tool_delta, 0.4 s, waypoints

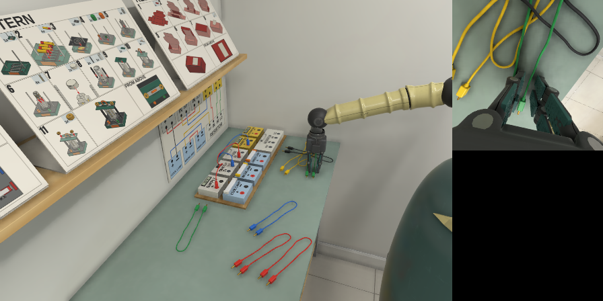R 343 808 1195, -1 100 -5, 96 0 -27, 21. Base. Camera 1647, -3 51 86, 100 6 0

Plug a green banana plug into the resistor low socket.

R484500500 B500500500
